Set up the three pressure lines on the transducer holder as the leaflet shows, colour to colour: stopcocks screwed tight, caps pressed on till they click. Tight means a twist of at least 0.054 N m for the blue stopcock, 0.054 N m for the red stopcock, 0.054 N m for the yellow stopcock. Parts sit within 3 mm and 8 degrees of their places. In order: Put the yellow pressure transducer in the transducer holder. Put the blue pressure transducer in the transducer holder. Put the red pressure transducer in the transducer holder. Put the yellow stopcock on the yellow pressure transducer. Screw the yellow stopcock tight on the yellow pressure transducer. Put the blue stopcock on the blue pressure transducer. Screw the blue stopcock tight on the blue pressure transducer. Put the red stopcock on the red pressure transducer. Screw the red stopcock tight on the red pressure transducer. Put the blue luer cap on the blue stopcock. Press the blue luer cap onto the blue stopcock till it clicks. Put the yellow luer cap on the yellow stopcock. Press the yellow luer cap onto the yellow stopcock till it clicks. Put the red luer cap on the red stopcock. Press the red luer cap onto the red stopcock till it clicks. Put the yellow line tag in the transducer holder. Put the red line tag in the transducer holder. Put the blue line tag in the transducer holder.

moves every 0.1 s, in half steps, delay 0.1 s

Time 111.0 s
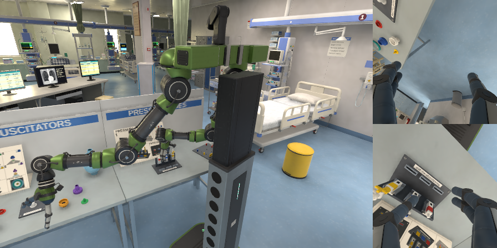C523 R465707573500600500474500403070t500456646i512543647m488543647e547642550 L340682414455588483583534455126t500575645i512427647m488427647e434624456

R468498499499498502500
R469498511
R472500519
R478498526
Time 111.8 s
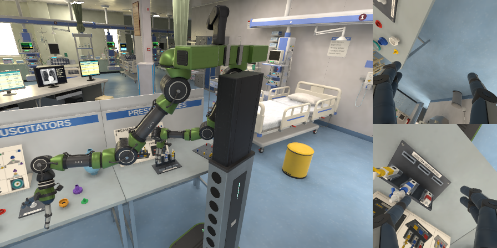C523 R457707577500600500475500403096t500444646i512557647m488557647e539639551 L340682414455588483583534455126t500575645i512427647m488427647e434624456

R522500525t500495499
R530500517
R534498508
R535498500
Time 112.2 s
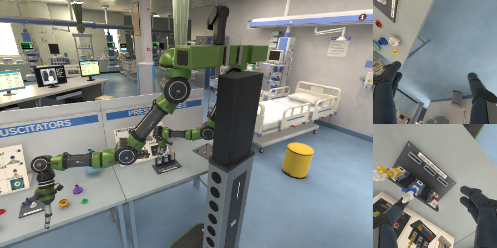C523 R460707581500600500475500403100t500440645i512557647m488557647e541640552 L340682414455588483583534455126t500575645i512427647m488427647e434624456

R534500491
R529500482
R524500475t500501500
R513500469
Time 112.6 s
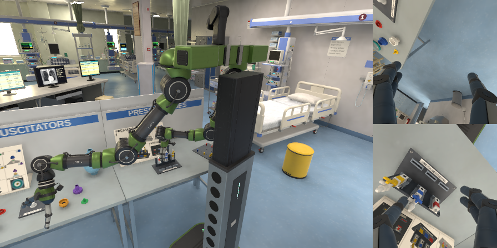C523 R465707580500600500475500403102t500438645i512557647m488557647e546641551 L340682414455588483583534455126t500575645i512427647m488427647e434624456

R503500467t500502501
R494500469t500503501
R485500474
R477500482t500503501
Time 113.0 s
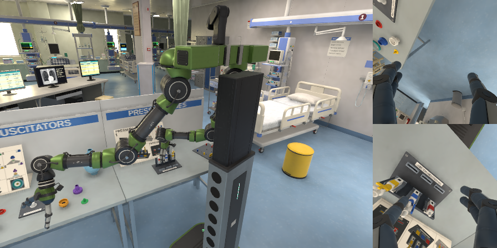C523 R465707575500600500475500403101t500439645i512557647m488557647e547642550 L340682414455588483583534455126t500575645i512427647m488427647e434624456

R472500488
R468498499t500503500
R468498508t500502500
R471498518
